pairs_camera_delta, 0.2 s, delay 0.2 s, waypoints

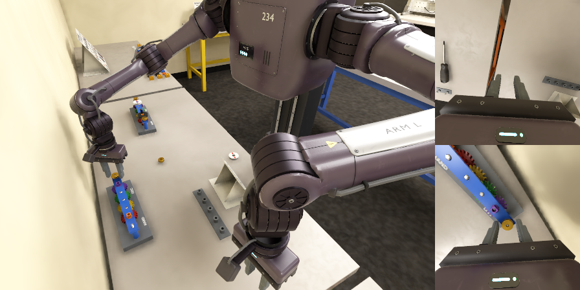R -369 104 877, -1 80 60, -100 -5 5, 38. L 77 254 474, -1 80 60, -60 -48 63, 28. Base. Camera 699, 0 -80 -60

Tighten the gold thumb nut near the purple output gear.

R: position x=+0 y=+0 z=+0 rotation rx=+0.2 ry=-22.8 rz=-17.2 | L: position x=+0 y=+0 z=+0 rotation rx=+0.0 ry=-0.2 rz=+0.2 | base forward=+0 left=+0 turn_left=+0.0
